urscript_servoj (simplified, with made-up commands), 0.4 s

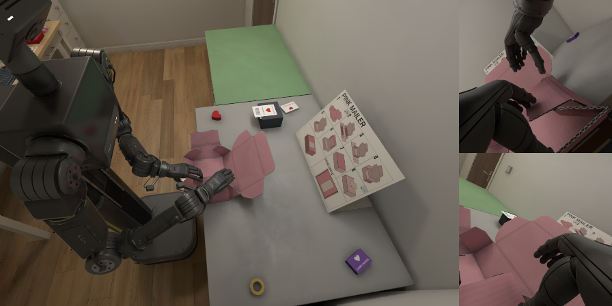R joints -7 21 -10 121 48 -52 -16, 440 -98 123, 21 41 -89, 77 50 41, 72, tips 13 -4 104, 18 81 105, 3 81 105, -11 81 103, -23 82 89. L joints -12 6 -61 115 -57 -67 59, 320 -63 72, 38 -6 -92, -92 7 -39, 80, tips 12 7 104, 17 -85 105, 4 -86 105, -11 -86 102, -23 -85 87. Torso joints 841. Base. Camera 443 -480 867, 6 56 -83, 99 -14 -3
right: servoj([-0.1152, 0.3645, -0.1807, 2.1042, 0.8387, -0.9081, -0.2873])
right: rq_move(26)
right: set_thumb([0.013, -0.004, 0.104])
right: set_index([0.018, 0.081, 0.105])
right: set_middle([0.003, 0.081, 0.105])
right: set_ring([-0.011, 0.081, 0.103])
right: set_little([-0.023, 0.082, 0.089])
left: servoj([-0.2125, 0.1083, -1.0674, 2.0057, -0.9887, -1.1746, 1.0347])
left: rq_move(2)
left: set_thumb([0.012, 0.007, 0.104])
left: set_index([0.017, -0.085, 0.105])
left: set_middle([0.004, -0.086, 0.105])
left: set_ring([-0.011, -0.086, 0.102])
left: set_little([-0.023, -0.085, 0.087])
set_torso([0.841])
set_base([0.000, 0.000, 0.0000])

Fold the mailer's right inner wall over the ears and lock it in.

right: servoj([-0.0129, 0.4342, -0.1092, 2.1450, 0.8378, -1.2442, 0.0686])
right: rq_move(10)
right: set_thumb([0.013, -0.006, 0.105])
right: set_index([0.018, 0.085, 0.105])
right: set_middle([0.003, 0.085, 0.105])
right: set_ring([-0.011, 0.086, 0.103])
right: set_little([-0.023, 0.084, 0.088])
left: servoj([-0.2120, 0.1081, -1.0662, 2.0045, -0.9864, -1.1747, 1.0346])
left: rq_move(6)
left: set_thumb([0.012, 0.007, 0.105])
left: set_middle([0.003, -0.084, 0.106])
left: set_little([-0.024, -0.085, 0.087])
set_base([0.000, 0.000, 0.0001])
